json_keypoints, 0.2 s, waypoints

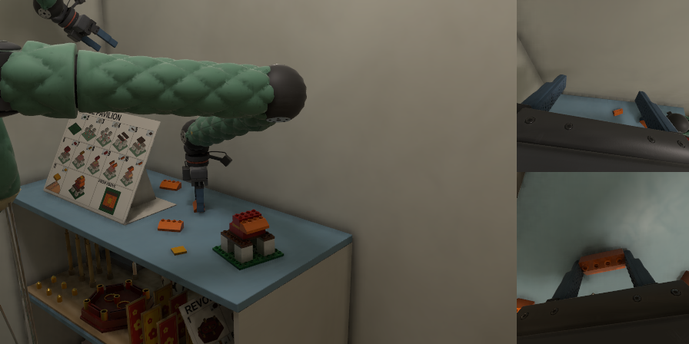R 693 -74 16, 0 0 -100, -60 -80 0, 63. L 705 380 440, 75 -18 -64, -8 -98 18, 110. Base. Camera -312 -1281 643, 68 66 -32, 69 -72 -1
{"right": {"points": [693.1, -74.0, 135.8, 717.4, -41.0, 15.7, 667.9, -107.3, 15.9]}, "left": {"points": [615.1, 401.1, 516.1, 699.8, 316.0, 451.3, 710.3, 443.5, 428.0]}, "base": [0.0, 0.0, 0.000]}

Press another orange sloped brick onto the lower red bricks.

{"right": {"points": [691.3, -79.2, 144.7, 712.8, -50.2, 24.6, 668.4, -108.1, 24.8]}, "left": {"points": [615.0, 401.2, 516.1, 699.8, 316.1, 451.3, 710.3, 443.5, 428.0]}}
